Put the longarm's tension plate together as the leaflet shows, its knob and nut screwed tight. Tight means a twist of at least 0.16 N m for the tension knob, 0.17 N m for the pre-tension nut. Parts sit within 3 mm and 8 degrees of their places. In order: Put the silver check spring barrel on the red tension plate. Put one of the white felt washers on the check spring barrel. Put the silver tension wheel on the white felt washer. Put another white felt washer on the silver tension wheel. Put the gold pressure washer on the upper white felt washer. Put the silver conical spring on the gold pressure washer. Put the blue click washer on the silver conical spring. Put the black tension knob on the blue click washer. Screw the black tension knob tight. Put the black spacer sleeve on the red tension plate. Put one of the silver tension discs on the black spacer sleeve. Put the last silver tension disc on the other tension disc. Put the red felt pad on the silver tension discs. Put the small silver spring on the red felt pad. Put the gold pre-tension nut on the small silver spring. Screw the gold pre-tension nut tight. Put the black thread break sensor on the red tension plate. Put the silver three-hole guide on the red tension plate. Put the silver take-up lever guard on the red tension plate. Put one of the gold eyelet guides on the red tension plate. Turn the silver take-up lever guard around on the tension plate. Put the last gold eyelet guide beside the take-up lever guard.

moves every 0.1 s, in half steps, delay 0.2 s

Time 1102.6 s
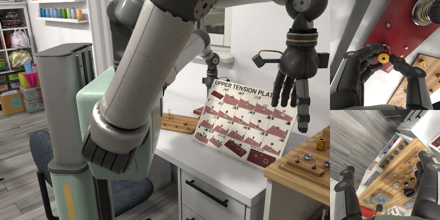C522 R570565408500600500512500599126t500425645i523574647m500574647r477574647e506499368 L561641645500600499469499405020t500517644i523487645m500479647r477489645e534547575

Lt500496498i500498500m500507498r500498500
Lt500498499i500499500m500503499r500499500
Lt500499500i500501500m500499500r500501500
Lt500501500i500501500r500501500
Li500499500m500499500r500499500
Lt500501500m500499500
Lt500501500i500498500m500499500r500498500
Lt500505500i500495500m500495500r500494500
Lt500510500i500491501m500493500r500490501
Lt500508500i500491501m500496499r500490501
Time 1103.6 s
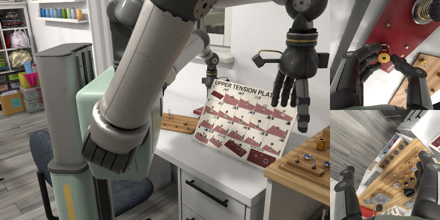C522 R570565408500600500512500599126t500425645i523574647m500574647r477574647e506499368 L561641646500600499469499405025t500520645i523484646m500477648r477486645e534547576

L498498498t500505500m500499499
Lm500501499
Lm500501500r500498500
L498496498502494500500i500499500
L498498498502480500500
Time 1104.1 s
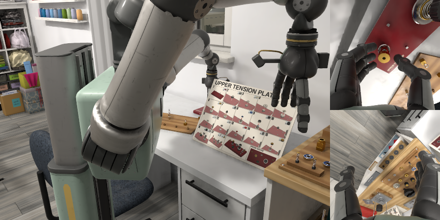C522 R570565408500600500512500599126t500425645i523574647m500574647r477574647e506499368 L561641646500600499469499405037t500528645i523475647m500473647r477475646e534547576

L498498498500462500500
L498498498500444500500
L498496498500426500500
L498496498500410500500
L500498498500400500500
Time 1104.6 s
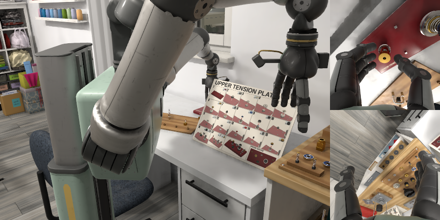C522 R570565408500600500512500599126t500425645i523574647m500574647r477574647e506499368 L561641646500600500503500400037t500528645i523474647m500474647r477474646e533545575

L498498498500398500500
L498496498502400500500
L498496498502398500500
L500496498500398500500
L498498500500400500500
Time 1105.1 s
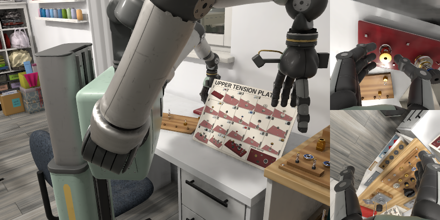C522 R570565408500600500512500599126t500425645i523574647m500574647r477574647e506499368 L561641646500600500587500451037t500528645i523474647m500474647r477474646e528538576

L498498500500400500500
L498498498500400500500
L498498498500400500500
L498496498502398502500
L496496498502398502500
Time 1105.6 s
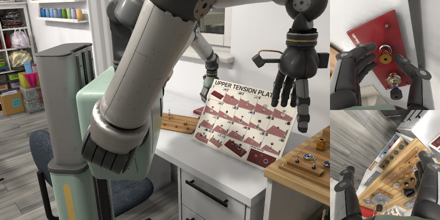C522 R570565408500600500512500599126t500425645i523574647m500574647r477574647e506499368 L561641646501600499594500534037t500528645i523474647m500474647r477474646e523536578

L496498498500400500500
L496498500500398500500
L498496500500400500500
L498496498500400500500
L498496496500400500500
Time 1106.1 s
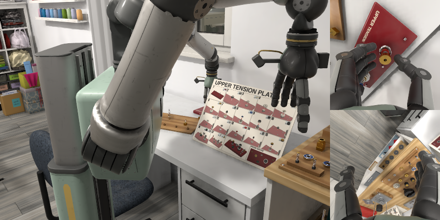C522 R570565408500600500512500599126t500425645i523574647m500574647r477574647e506499368 L560641646500600500525500597037t500528645i523474647m500474647r477474646e518537581

L498498498500400500500
L498498498500398500500
L498498498500398502500
L498498498500400502500
L498498496500400500500
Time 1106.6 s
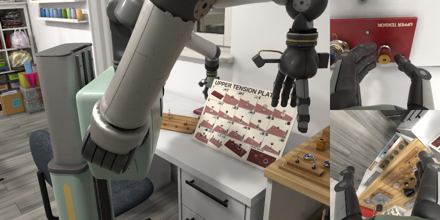C522 R570565408500600500512500599126t500425645i523574647m500574647r477574647e506499368 L560641646500600500435500576037t500528645i523474647m500474647r477474646e514540585

L498496498500398500500
L498496498500400500500
L498498498500398500500
L498498498500398500500
L498498498500398500500
